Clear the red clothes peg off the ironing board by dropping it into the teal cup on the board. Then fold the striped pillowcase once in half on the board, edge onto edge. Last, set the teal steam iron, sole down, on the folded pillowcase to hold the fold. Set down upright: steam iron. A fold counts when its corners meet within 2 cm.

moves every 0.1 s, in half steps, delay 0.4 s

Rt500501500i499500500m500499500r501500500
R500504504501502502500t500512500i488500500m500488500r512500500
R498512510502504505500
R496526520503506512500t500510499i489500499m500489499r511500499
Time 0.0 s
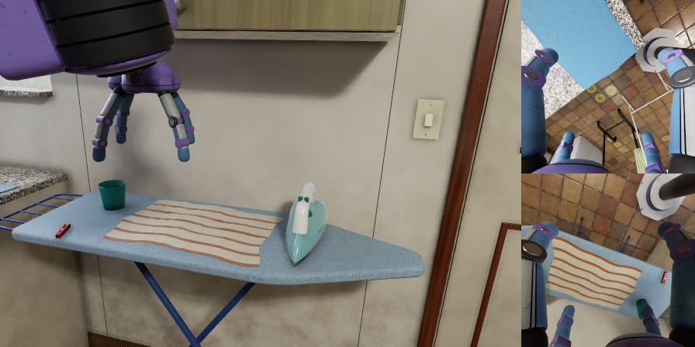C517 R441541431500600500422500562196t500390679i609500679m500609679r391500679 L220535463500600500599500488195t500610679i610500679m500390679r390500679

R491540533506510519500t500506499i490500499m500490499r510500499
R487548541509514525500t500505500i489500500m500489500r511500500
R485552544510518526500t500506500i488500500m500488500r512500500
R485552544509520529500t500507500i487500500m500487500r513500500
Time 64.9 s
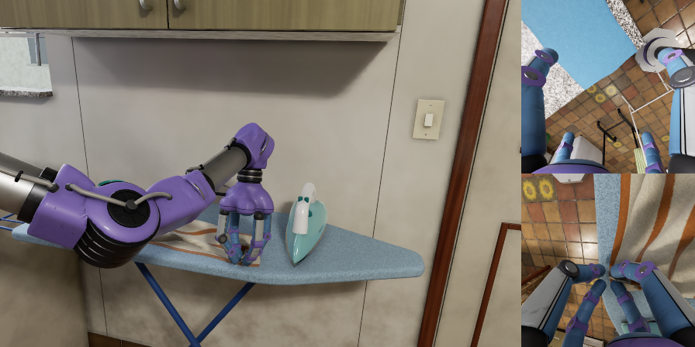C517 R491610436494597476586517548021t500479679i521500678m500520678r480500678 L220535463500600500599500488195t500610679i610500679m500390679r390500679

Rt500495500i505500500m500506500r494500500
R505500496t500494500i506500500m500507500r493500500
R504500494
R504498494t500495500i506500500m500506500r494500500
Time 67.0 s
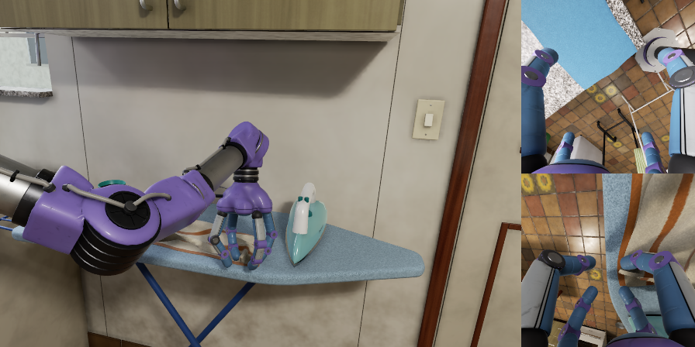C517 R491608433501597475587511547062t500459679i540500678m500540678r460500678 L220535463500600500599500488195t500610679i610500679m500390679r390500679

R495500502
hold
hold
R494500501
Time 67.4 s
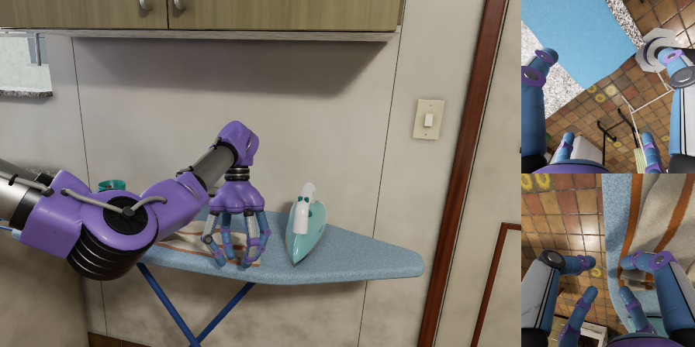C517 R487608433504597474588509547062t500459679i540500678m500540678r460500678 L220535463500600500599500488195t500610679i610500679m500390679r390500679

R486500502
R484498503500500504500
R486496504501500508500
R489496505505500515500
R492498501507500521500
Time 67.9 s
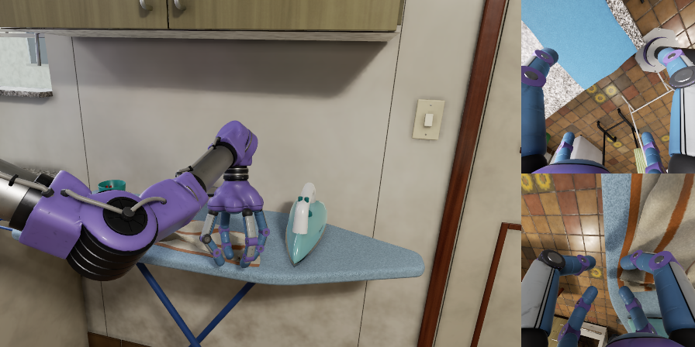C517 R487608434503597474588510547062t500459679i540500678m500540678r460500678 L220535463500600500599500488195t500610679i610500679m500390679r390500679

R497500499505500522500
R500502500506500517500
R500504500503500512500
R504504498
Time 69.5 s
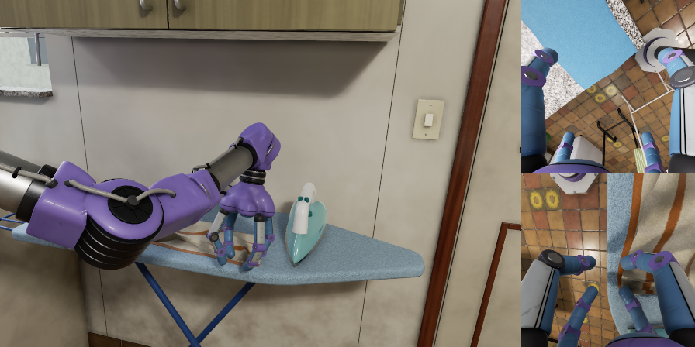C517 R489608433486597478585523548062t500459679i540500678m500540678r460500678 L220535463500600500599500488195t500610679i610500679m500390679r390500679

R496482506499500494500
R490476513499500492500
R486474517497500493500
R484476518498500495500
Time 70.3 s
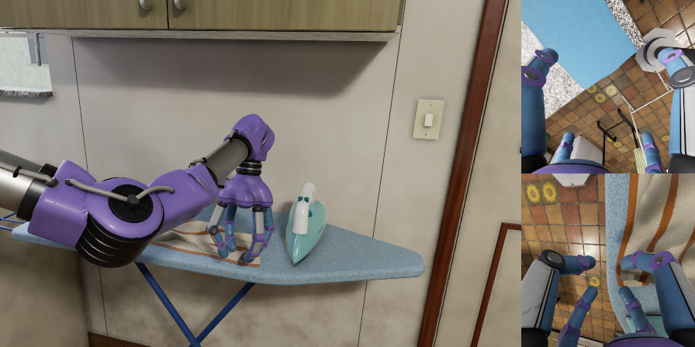C517 R489603435493597477586518548062t500459679i540500678m500540678r460500678 L220535463500600500599500488195t500610679i610500679m500390679r390500679

R497506497502500505500
R496512495502500510500
R496520491502500510500
R494524492
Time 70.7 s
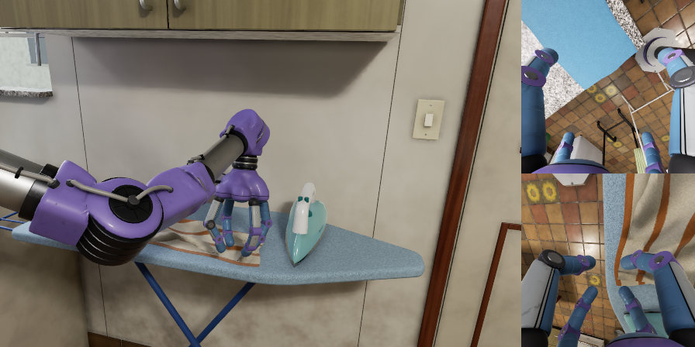C517 R487602436494597476586517548062t500459679i540500678m500540678r460500678 L220535463500600500599500488195t500610679i610500679m500390679r390500679

R494524492502500504500
R498518495502500505500
R500512496
R502508499502500504500
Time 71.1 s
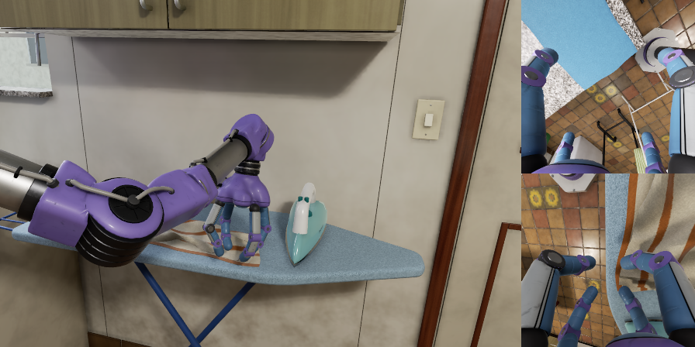C517 R486605435488597478585521548062t500459679i540500678m500540678r460500678 L220535463500600500599500488195t500610679i610500679m500390679r390500679

R502504499
R504502500
R509500496
R512500497m500501501
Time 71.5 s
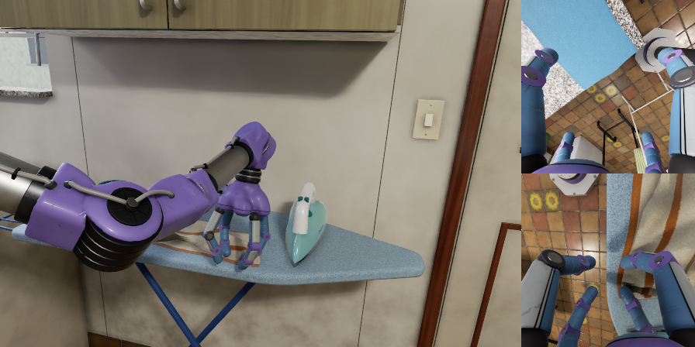C517 R486608434486597479584523548062t500459679i540500678m500540678r460500678 L220535463500600500599500488195t500610679i610500679m500390679r390500679

R514500496
R515500495
R515500495
R512500497
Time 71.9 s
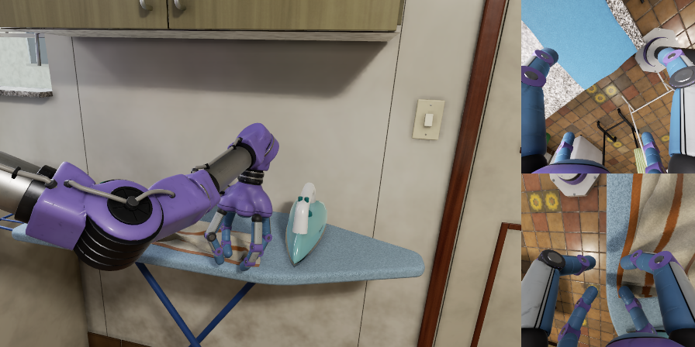C517 R487609433485597479584524548061t500459679i540500678m500540678r460500678 L220535463500600500599500488195t500610679i610500679m500390679r390500679

R506500499
R504500498499500498500m499502500
R502496499498500496500m499502500
R498490501498500495500m499502501
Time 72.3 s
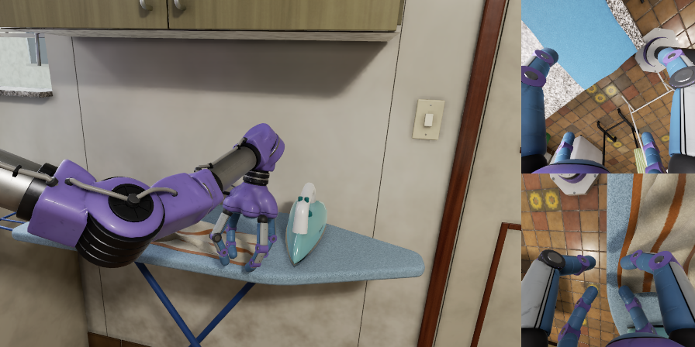C517 R490609433485597479584524548061t500459679i540500678m501540679r460500678 L220535463500600500599500488195t500610679i610500679m500390679r390500679

R494482507497500493500
R490478511499500492500m500499500
R485476515499500494500
R483480516
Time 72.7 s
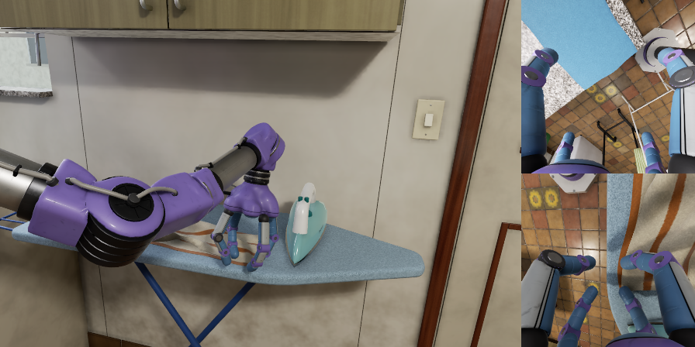C517 R491608432486597479585523548062t500459679i540500678m500541679r460500678 L220535463500600500599500488195t500610679i610500679m500390679r390500679

R488488512
hold
R500500500
hold
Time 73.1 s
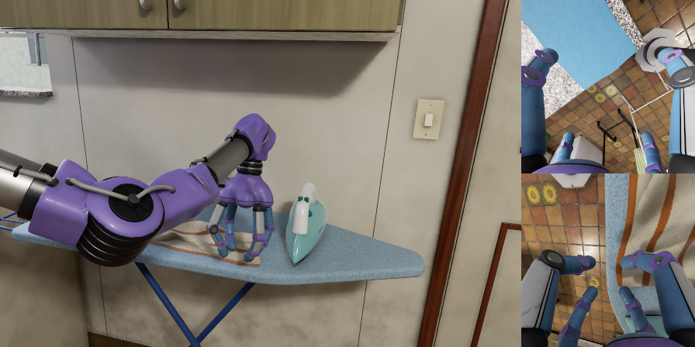C517 R489603435491597478586519548062t500459679i540500678m500541679r460500678 L220535463500600500599500488195t500610679i610500679m500390679r390500679

R496500502
R485498507504500498500
R468496512510500498500
R452494519517502494500
R436492524522500495500
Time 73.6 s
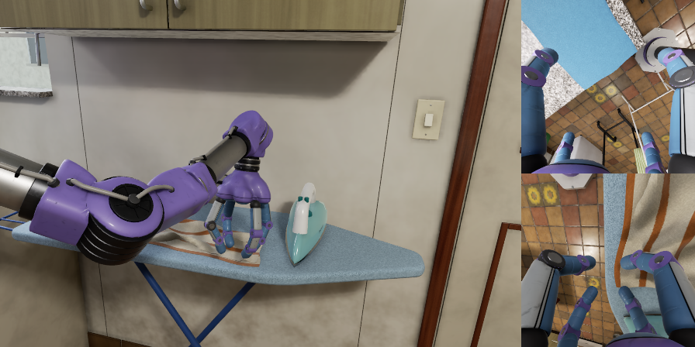C517 R487602436491597477586519548062t500459679i540500678m500541679r460500678 L220535463500600500599500488195t500610679i610500679m500390679r390500679

R422492531524500494500
R412492533526500495500
R404494534525500498500
R399496534522500499500
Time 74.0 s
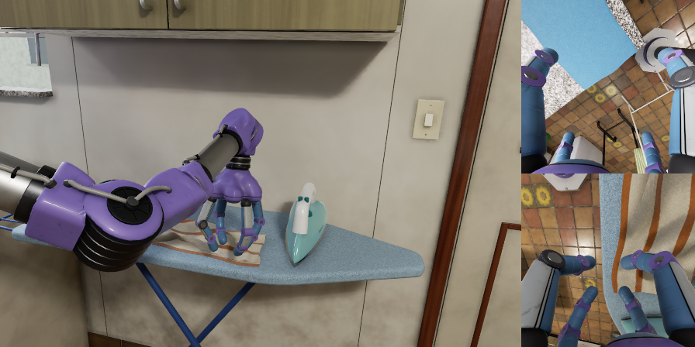C517 R481602439494599484586513549062t500459679i540500678m500541679r460500678 L220535463500600500599500488195t500610679i610500679m500390679r390500679

R395500536517500503500
R395504534513500505500
R396504531511500504500
R396504531511500504500
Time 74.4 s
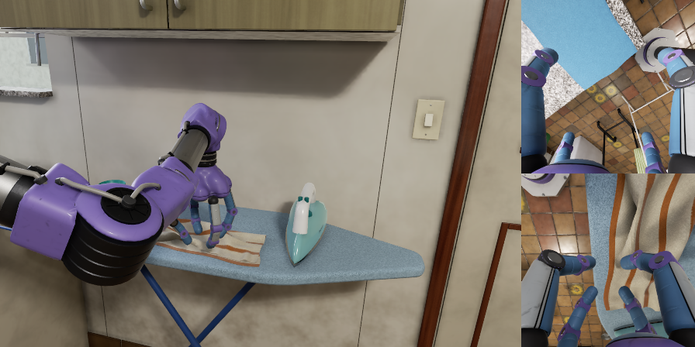C517 R464600446499600502587500550062t500459679i540500678m500541679r460500678 L220535463500600500599500488195t500610679i610500679m500390679r390500679

R396504531511498504500
R398504530511498504500
R398504530509500505500
R398504530509500505500
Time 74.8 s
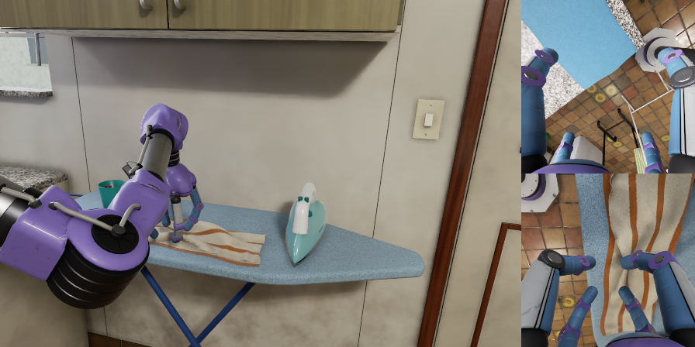C517 R441600453498599512587496549062t500459679i540500678m500541679r460500678 L220535463500600500599500488195t500610679i610500679m500390679r390500679

R399504530508500503500
R405504527508500503500
R427504522507500501500
R449504514505500502500
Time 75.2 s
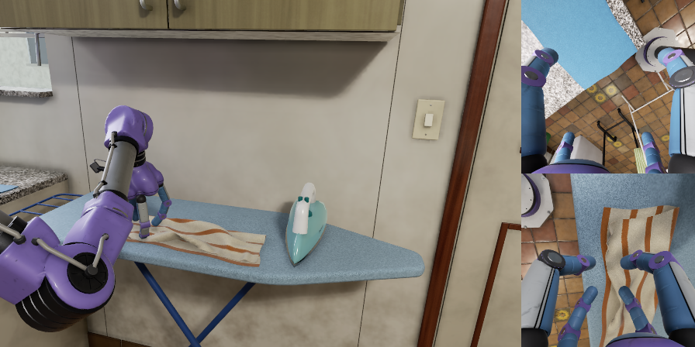C517 R419601460495598519587495549062t500459679i540500678m500541679r460500678 L220535463500600500599500488195t500610679i610500679m500390679r390500679

R475500507
hold
R498500501
hold
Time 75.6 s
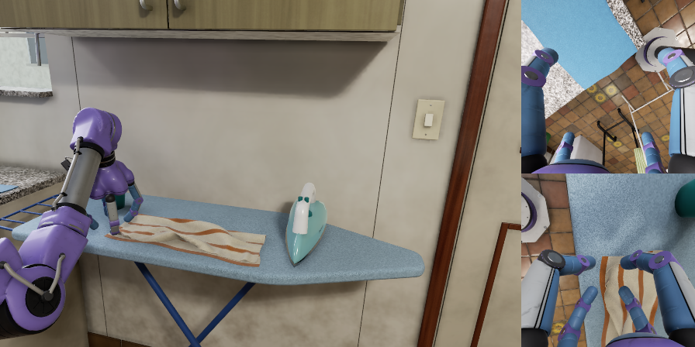C517 R399602466493597525587494549062t500459679i540500678m500541679r460500678 L220535463500600500599500488195t500610679i610500679m500390679r390500679

R501500502
R504498509
R506498519
R509498529
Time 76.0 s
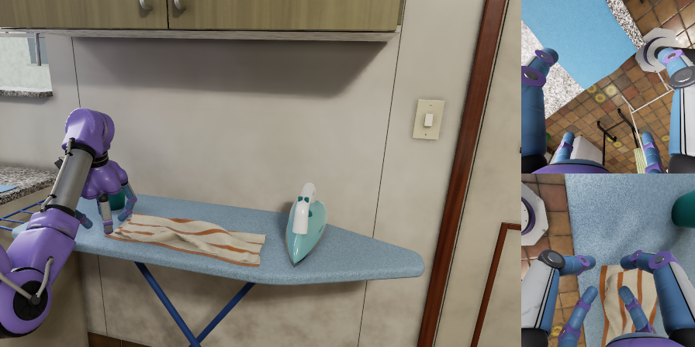C517 R396602467492596526587494549062t500459679i540500678m500541679r460500678 L220535463500600500599500488195t500610679i610500679m500390679r390500679

R512500536
R510506537
R507512530
R500518515
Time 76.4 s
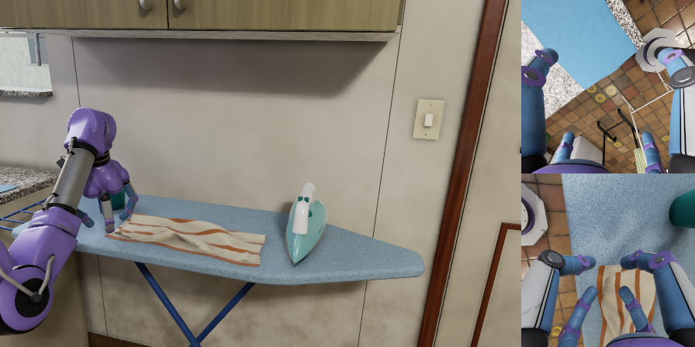C517 R397602469492596526587494549062t500459679i540500678m500541679r460500678 L220535463500600500599500488195t500610679i610500679m500390679r390500679

R497520503
R494518496
R492514493
R492512493
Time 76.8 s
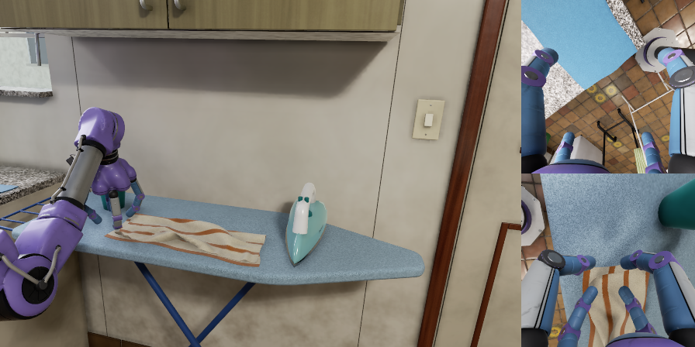C517 R399603477492596525587495549062t500459679i540500678m500541679r460500678 L220535463500600500599500488195t500610679i610500679m500390679r390500679

R494510492
R494504496
R496500500
R492500501
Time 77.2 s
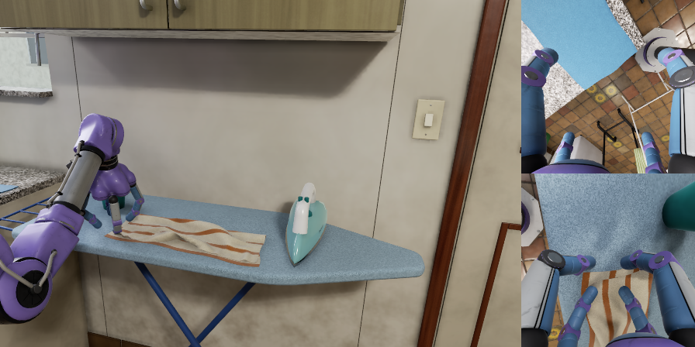C517 R397607476492596526587494549062t500459679i540500678m500541679r460500678 L220535463500600500599500488195t500610679i610500679m500390679r390500679

R488500503
R485500505
R485500505
R486500504
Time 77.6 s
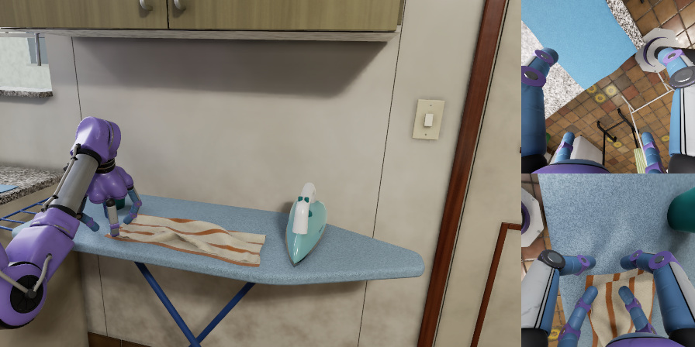C517 R396608476492596526587494549062t500459679i540500678m500541679r460500678 L220535463500600500599500488195t500610679i610500679m500390679r390500679

R488500503
hold
R496498500
R497494499
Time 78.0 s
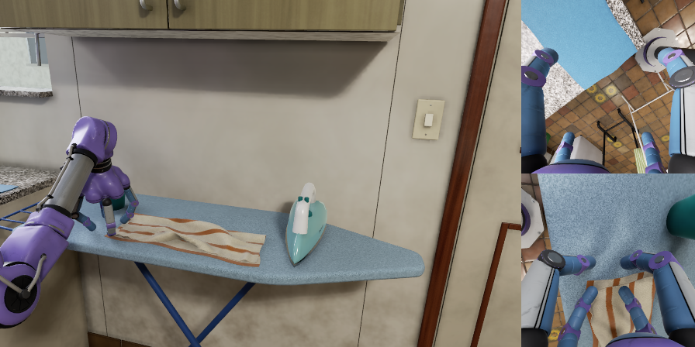C517 R393608476492596526587494549062t500459679i540500678m500541679r460500678 L220535463500600500599500488195t500610679i610500679m500390679r390500679

R499488498
R504482489
R510478478
R515478469
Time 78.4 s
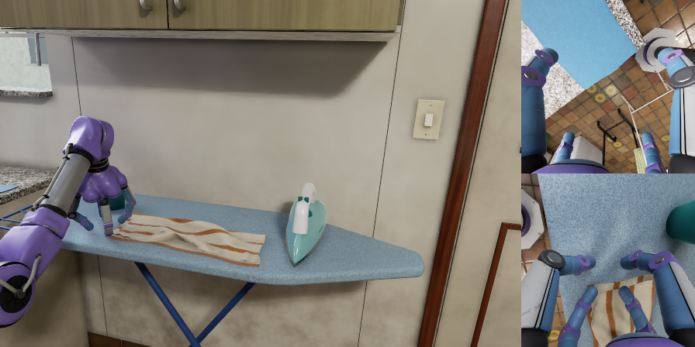C517 R392608477492596526587494549062t500459679i540500678m500541679r460500678 L220535463500600500599500488195t500610679i610500679m500390679r390500679

R519482465
R519488470
R515494476
hold
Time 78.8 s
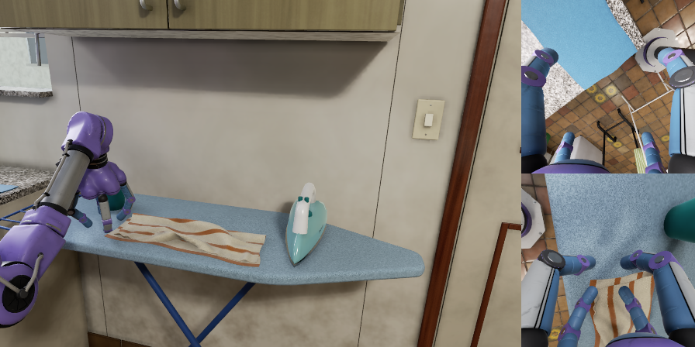C517 R392604474492596526587494549062t500459679i540500678m500541679r460500678 L220535463500600500599500488195t500610679i610500679m500390679r390500679

R503500497
hold
hold
R503502512
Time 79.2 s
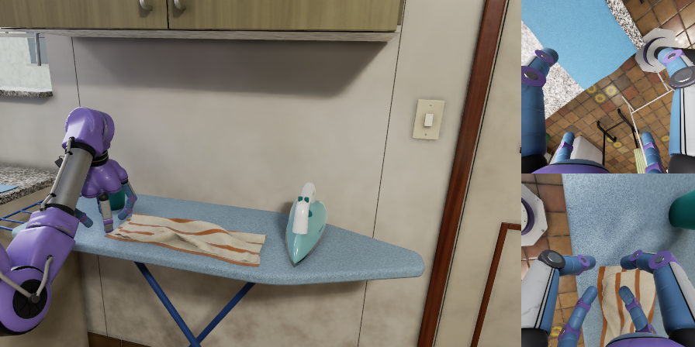C517 R396601468492596526587494549062t500459679i540500678m500541679r460500678 L220535463500600500599500488195t500610679i610500679m500390679r390500679

R505502526
R507504534
R507508534
R506516528
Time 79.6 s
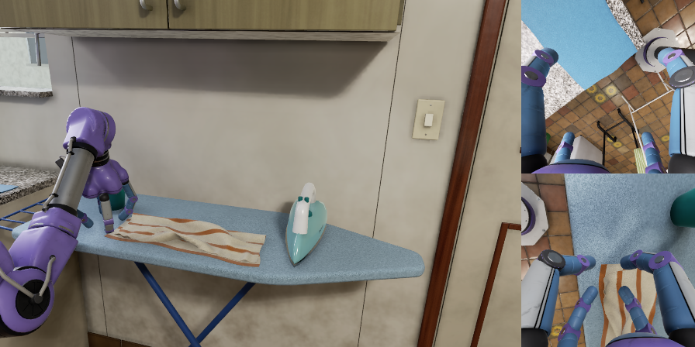C517 R397601468492596526587494549062t500459679i540500678m500541679r460500678 L220535463500600500599500488195t500610679i610500679m500390679r390500679

R502520519
R499520507
R496518500
R497514497
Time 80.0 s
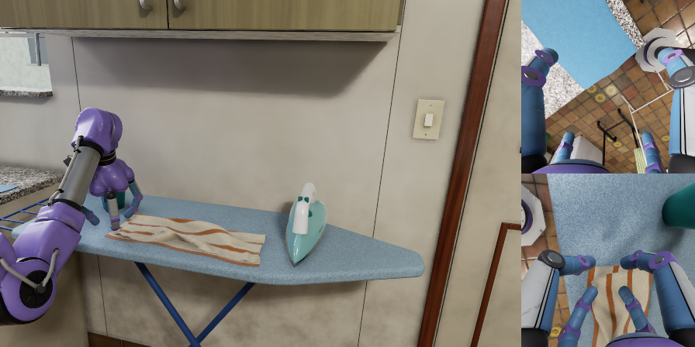C517 R398603475492596526587494549062t500459679i540500678m500541679r460500678 L220535463500600500599500488195t500610679i610500679m500390679r390500679

R498512496
hold
R500504500
Rr499500501
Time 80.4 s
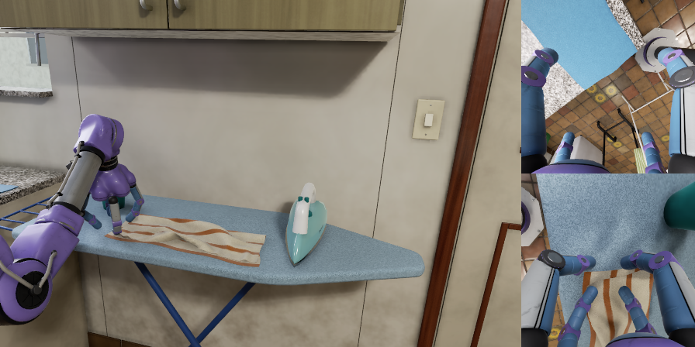C517 R398607476492596526587494549062t500459679i540500678m500541679r460500678 L220535463500600500599500488195t500610679i610500679m500390679r390500679

hold
Rr498500501
hold
hold
R496502502
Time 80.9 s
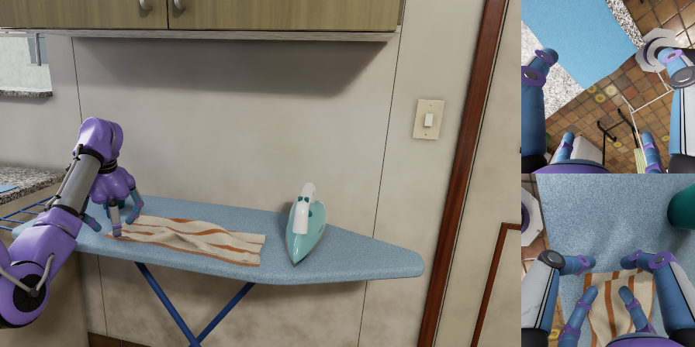C517 R398608476492596526587494549062t500459679i540500678m500541679r460500678 L220535463500600500599500488195t500610679i610500679m500390679r390500679

R494502501r497500501
R492502501
R490502502r498498501
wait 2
Rr498497501
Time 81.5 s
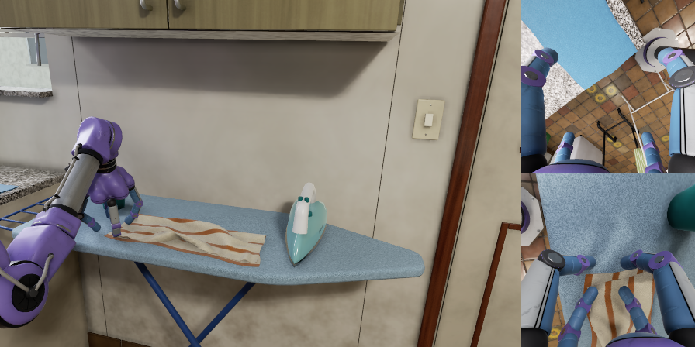C517 R397608476492596526587494549062t500459679i540500678m500541679r459502678 L220535463500600500599500488195t500610679i610500679m500390679r390500679

hold
Rr498496502
R494502501
R488502503
R485502505
R482504504
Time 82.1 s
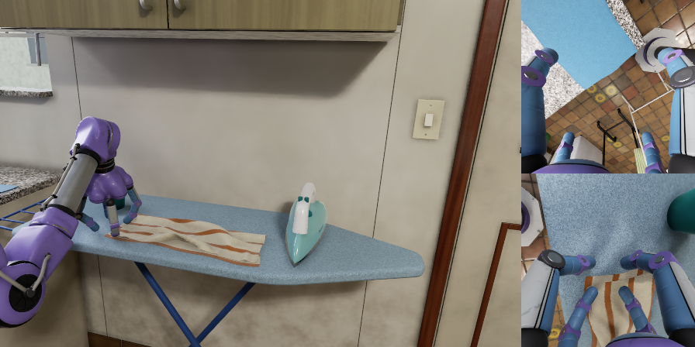C517 R396608476492596526587494549062t500459679i540500678m500541679r459501678 L220535463500600500599500488195t500610679i610500679m500390679r390500679

R482504504
R484504503
R488504503r498496500
R490502502
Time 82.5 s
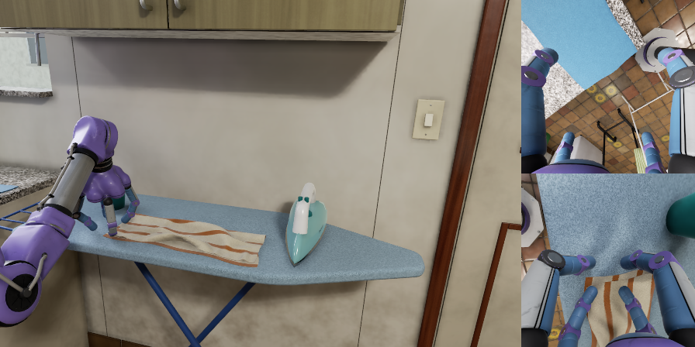C517 R394608477492596526587494549062t500459679i540500678m500541679r459500679 L220535463500600500599500488195t500610679i610500679m500390679r390500679

R494498501
R499492498
R505484491r499499500
R509476481r501502500
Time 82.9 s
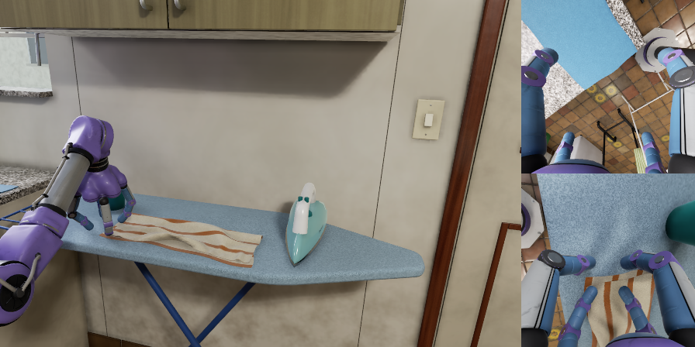C517 R391608477492596526587494549062t500459679i540500678m500541679r459500679 L220535463500600500599500488195t500610679i610500679m500390679r390500679

R517474468r501503499
R522478462
R524486465
R520492471
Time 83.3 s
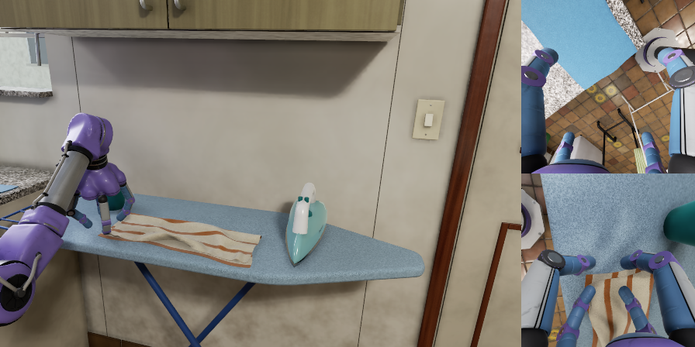C517 R392605476492596526587494549062t500459679i540500678m500541679r458497679 L220535463500600500599500488195t500610679i610500679m500390679r390500679

R512496484
hold
hold
hold
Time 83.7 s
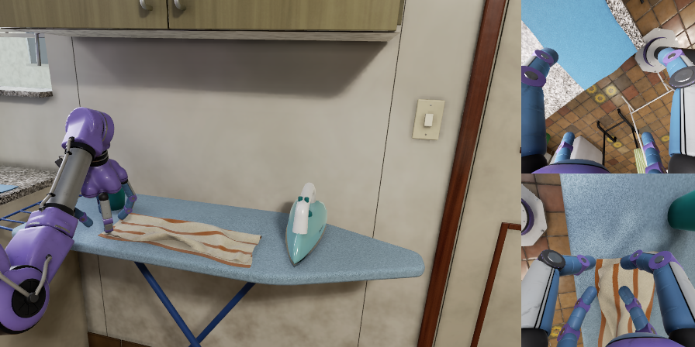C517 R396601468492596526587494549062t500459679i540500678m500541679r459500678 L220535463500600500599500488195t500610679i610500679m500390679r390500679

R495502518
R489506534
R486510543
R488512542
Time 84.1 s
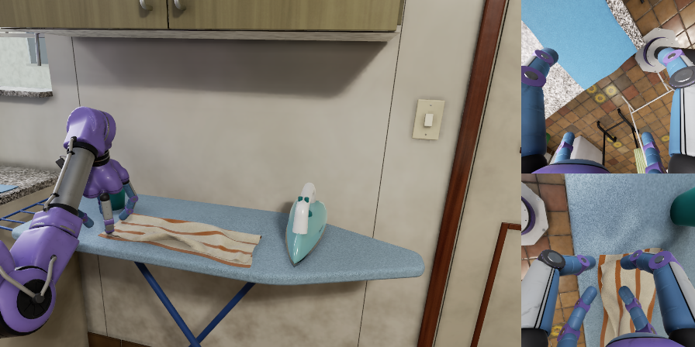C517 R397601467492596526587494549062t500459679i540500678m500541679r459500678 L220535463500600500599500488195t500610679i610500679m500390679r390500679

R490516535
R492522521
R493520510
R497516503
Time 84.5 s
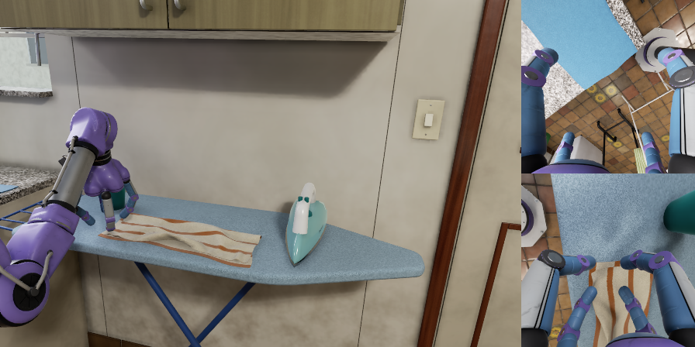C517 R395603474492596526587494549062t500459679i540500678m500541679r459500678 L220535463500600500599500488195t500610679i610500679m500390679r390500679

R500512500
R499508498
R497504499
R495502502
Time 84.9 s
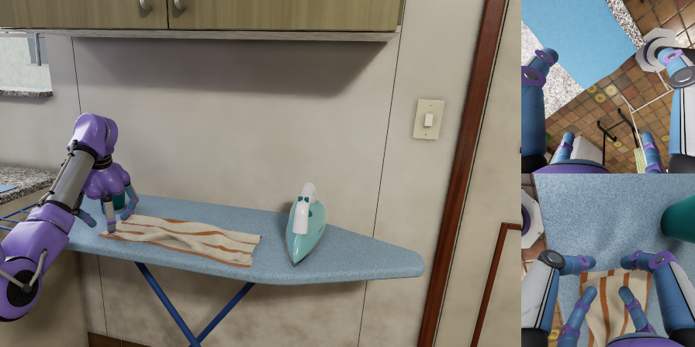C517 R393607478492596526587494549062t500459679i540500678m500541679r459500678 L220535463500600500599500488195t500610679i610500679m500390679r390500679

R490502502r500500501
R490500502
R492500501
hold
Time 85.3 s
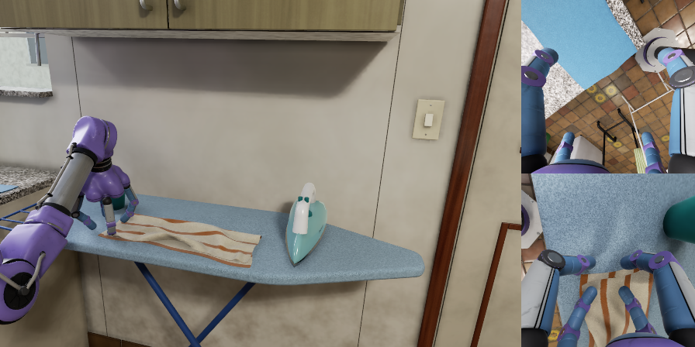C517 R393608478492596526587494549062t500459679i540500678m500541679r459500678 L220535463500600500599500488195t500610679i610500679m500390679r390500679

hold
hold
R496502502
R495502502r500498500
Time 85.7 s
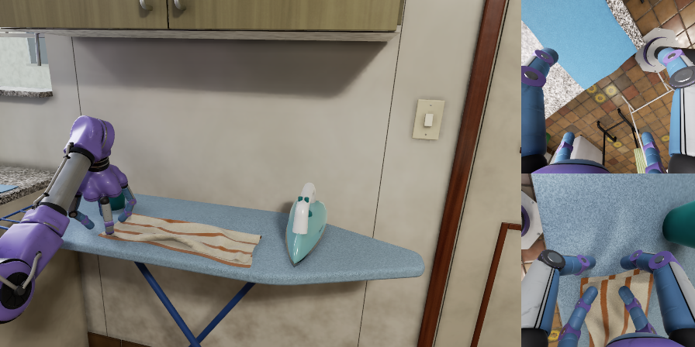C517 R391608479492596526587494549062t500459679i540500678m500541679r459501679 L220535463500600500599500488195t500610679i610500679m500390679r390500679

R492502501
R492502501
R492500501
R494500501r499498501
R497496499
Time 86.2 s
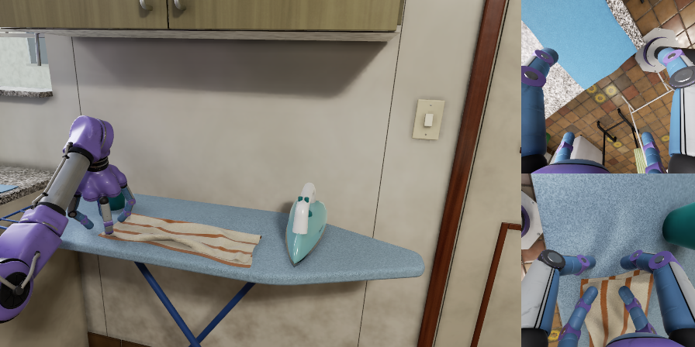C517 R391608479492596526587494549062t500459679i540500678m500541679r460501679 L220535463500600500599500488195t500610679i610500679m500390679r390500679

R501490497
R503482492
R507476482r500501500
R514476467
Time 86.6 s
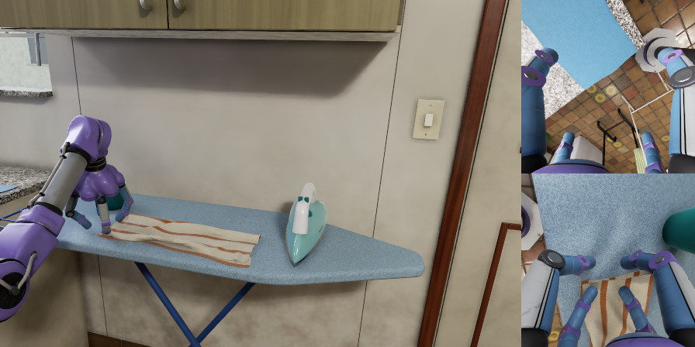C517 R389608479492596526587494549062t500459679i540500678m500541679r460500679 L220535463500600500599500488195t500610679i610500679m500390679r390500679

R518480461
R519486463
R517490470
R510496483
